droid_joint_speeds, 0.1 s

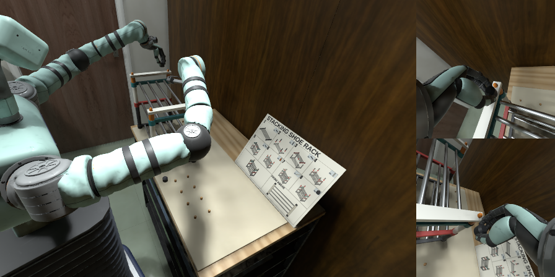R joints 95 42 -59 80 102 -87 54, 591 -35 363, 0 1 -100, 86 51 0, 14, tips 12 25 104, 21 53 105, 5 51 105. L joints 87 61 -49 58 92 -92 79, 679 371 395, 15 -24 -96, -85 -53 1, 16, tips 12 -25 104, 20 -54 105, 5 -52 105. Torso joints 280. Base. Camera 88 -644 783, 56 58 -60, 75 -65 7

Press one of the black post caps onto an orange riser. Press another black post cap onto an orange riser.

[0.23, -0.41, 0.05, -0.70, 0.05, -0.02, -0.34, 1.00, 0.000, 0.000, 0.000, 0.000, 0.000, 0.000, 0.000, 0.000, 0.000, 0.22, -0.43, 0.00, -0.95, -0.19, 0.30, -0.59, 0.98, 0.000, 0.000, 0.000, 0.000, 0.000, 0.000, 0.000, 0.000, 0.000, 0.000, 0.000, 0.000, 0.00]
